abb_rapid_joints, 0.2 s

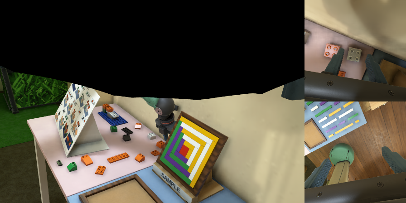R joints 65 71 -41 122 -84 115 -131, 600 -437 617, 0 0 -100, 0 -100 0, 110. L joints 75 35 -113 75 61 -51 82, 912 298 57, 31 15 -94, 41 -91 -1, 47. Torso joints 884. Base. Camera 423 -633 672, 35 86 -38, 93 -35 6
T_ROB_R: MoveAbsJ [65.0,71.3,-41.4,121.9,-83.7,114.9,-131.4], vmax, fine, tool0;
T_ROB_R: g_MoveTo 110.0;
T_ROB_L: MoveAbsJ [74.9,35.3,-113.1,74.7,60.8,-50.9,82.1], vmax, fine, tool0;
T_ROB_L: g_MoveTo 47.3;
Set_torso [884.2];
Set_base [0.0,0.0,0.0];

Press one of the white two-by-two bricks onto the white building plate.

T_ROB_L: MoveAbsJ [74.4,34.7,-112.9,73.9,60.5,-50.6,82.2], vmax, fine, tool0;
Set_base [0.0,-0.1,0.0];
